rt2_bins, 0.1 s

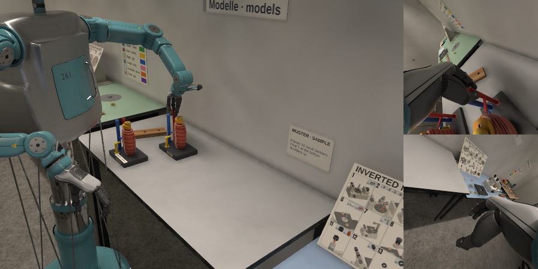R 367 -370 176, 1 0 -100, 100 0 1, 65, tips 15 7 125, 21 87 126, 4 87 125. L 347 409 176, -3 -1 -100, 73 -68 -2, 6, tips 15 -36 124, 21 -57 125, 4 -57 126. Base. Camera 851 -1048 750, -22 89 -41, 97 25 0

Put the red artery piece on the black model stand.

0 128 128 128 128 128 128 81 128 128 128 128 128 128 128 128 128 128 128 128 128 128 128 255 128 128 128 128 128 128 128 128 128 128 128 128
